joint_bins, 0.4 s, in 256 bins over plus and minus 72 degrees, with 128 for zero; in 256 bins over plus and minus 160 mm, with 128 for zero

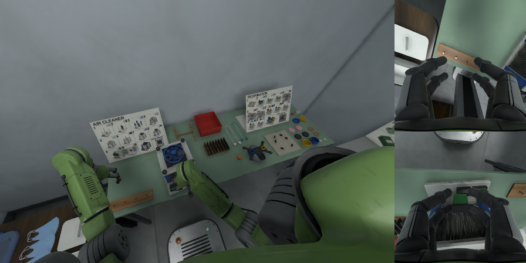R joints -31 -26 32 96 143 114 79, 362 -26 103, 14 9 -99, -9 99 7, 29, tips 18 -22 146, 18 23 147, -18 24 147, -18 -24 147. L joints 19 -24 70 64 124 142 -143, 438 323 209, 0 0 -100, 37 -93 0, 51, tips 18 33 147, 18 -33 147, -18 -33 147, -18 33 146. Torso joints 847. Base. Head -17 52. Camera 105 -21 888, 59 -19 -78, -30 -95 0

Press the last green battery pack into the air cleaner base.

124 129 126 127 130 123 134 59 128 128 128 128 128 128 128 127 128 128 129 128 128 128 128 128 128 128 128 102 128 128 128 128 128 128 128 128 128 128 128 128 128 128 128 128 128 128
